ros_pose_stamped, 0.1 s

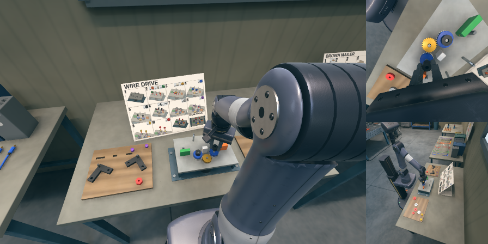R 375 -59 130, 0 0 -100, 56 83 0, 22. Base. Head -10 46. Camera 20 140 677, 69 -12 -72, -17 -99 0
pose: {position: {x: 0.3748, y: -0.0590, z: 0.1301}, orientation: {x: -0.295, y: -0.956, z: 0.002, w: 0.000}}
gripper: {position: 0.0218}
base: {forward: 0.0000, left: 0.0000, turn_left: 0.000}
head: {pan: -0.170, tilt: 0.802}

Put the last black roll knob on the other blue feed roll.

pose: {position: {x: 0.3741, y: -0.0586, z: 0.1279}, orientation: {x: -0.295, y: -0.956, z: 0.002, w: 0.000}}
gripper: {position: 0.0000}
